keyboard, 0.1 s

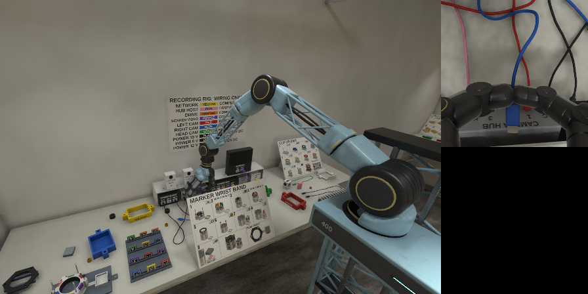R -77 738 1046, -12 99 -5, -87 -13 -47, 0, tips 0 -12 158, 30 95 176, 0 7 161, -30 94 176. Base. Camera 1636, 2 39 92, 100 -5 0

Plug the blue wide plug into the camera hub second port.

> a4 f15 w6 k1
